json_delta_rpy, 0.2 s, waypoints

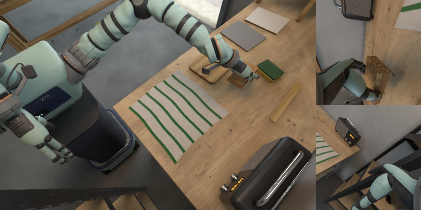R 402 46 258, 0 0 -100, 100 0 0, 81, tips 13 -10 103, 18 89 104, 3 90 105. L 544 671 88, -5 64 -76, -100 -8 -1, 56, tips 12 -6 104, 18 -74 105, 3 -74 105. Camera 654 188 628, -39 24 -89, 65 76 -8

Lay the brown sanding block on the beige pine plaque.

{"right": {"position": {"x": 0.1, "y": 0.6, "z": -0.1}, "rotation": {"roll": -0.1, "pitch": 0.0, "yaw": 0.0}}, "left": {"position": {"x": -43.7, "y": 8.7, "z": -4.3}, "rotation": {"roll": -0.4, "pitch": 0.4, "yaw": -2.5}, "grip": 0.51, "thumb": {"thumb_x": 4.1, "thumb_y": -43.9, "thumb_z": -13.0}, "index": {"index_x": -0.7, "index_y": 29.9, "index_z": -6.0}, "middle": {"middle_x": 0.0, "middle_y": 16.9, "middle_z": -3.0}}}
